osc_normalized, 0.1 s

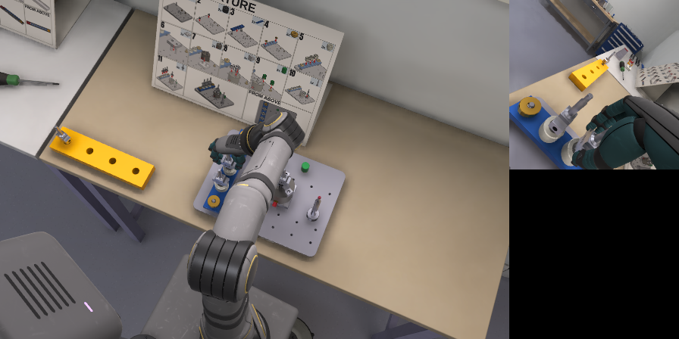R 376 175 93, -5 1 -100, -8 100 1, 29, tips 14 19 106, 18 61 106, 4 61 105. Base. Camera 9 -63 1126, 34 16 -93, 44 -90 1

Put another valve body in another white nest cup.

[0.000, 0.000, 0.000, 0.000, 0.000, 0.000, 0.30, 0.006, -0.019, 0.006, 0.000, -0.006, 0.006, 0.006, -0.006, 0.000, 0.000, 0.000, 0.000]
